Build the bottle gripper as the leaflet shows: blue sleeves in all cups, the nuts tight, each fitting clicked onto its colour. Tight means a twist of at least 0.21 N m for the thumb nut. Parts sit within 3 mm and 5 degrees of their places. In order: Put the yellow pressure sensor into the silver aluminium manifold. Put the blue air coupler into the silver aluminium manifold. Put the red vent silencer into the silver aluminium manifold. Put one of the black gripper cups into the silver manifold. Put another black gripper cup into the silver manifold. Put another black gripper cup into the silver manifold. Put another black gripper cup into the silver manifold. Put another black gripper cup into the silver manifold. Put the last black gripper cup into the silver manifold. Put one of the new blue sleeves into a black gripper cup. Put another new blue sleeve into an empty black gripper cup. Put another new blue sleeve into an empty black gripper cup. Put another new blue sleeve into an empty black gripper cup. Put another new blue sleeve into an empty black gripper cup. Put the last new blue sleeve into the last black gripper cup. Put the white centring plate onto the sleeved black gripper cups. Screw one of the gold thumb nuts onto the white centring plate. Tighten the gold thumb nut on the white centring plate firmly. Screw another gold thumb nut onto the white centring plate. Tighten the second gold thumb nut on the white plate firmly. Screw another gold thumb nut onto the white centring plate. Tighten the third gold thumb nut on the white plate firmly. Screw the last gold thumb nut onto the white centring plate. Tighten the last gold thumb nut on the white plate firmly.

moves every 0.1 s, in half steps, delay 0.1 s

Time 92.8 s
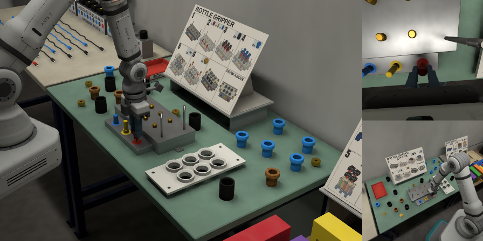C530 R464716599500600500555500417021e440568581

R500520500
R500516500
R500508500
hold
hold
R500500500
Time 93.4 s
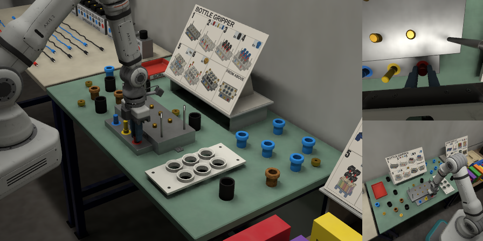C530 R464718599500600500555500417021e441571582

R500496500
hold
hold
R500496500502500500515
R500496500502500500508
hold
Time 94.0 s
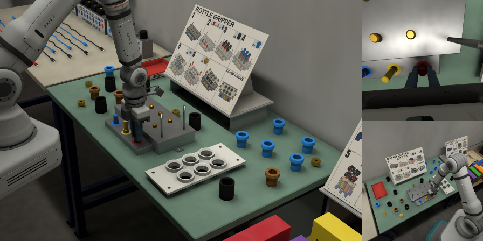C530 R464718599500600500555500417021e441570582

R500496500500500500500
hold
hold
R498500498
hold
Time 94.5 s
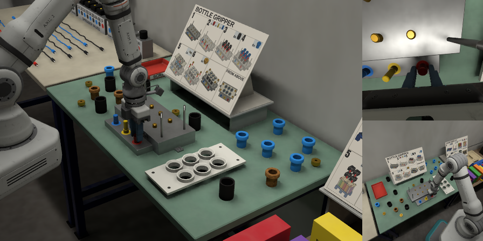C530 R464718599500600500555500417029e441570582

hold
hold
R500474500
R503450505
R520442532
R539454563500500500537
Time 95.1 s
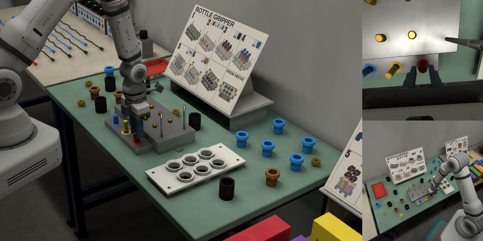C530 R464712599500600500555500417029e437565580

R556472586
R560486593
R559494595
R558498600
R552500603
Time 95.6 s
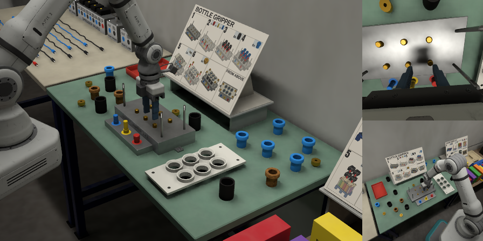C530 R478706621500600500555500417055e438572588

R544500605
R533500607
R523500610
R511500612
R499500613
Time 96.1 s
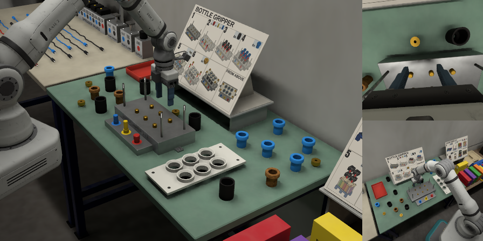C530 R487706649500600499555500417066e440586601

R482500611
R470500609
R456498604
R447500600
R442500597
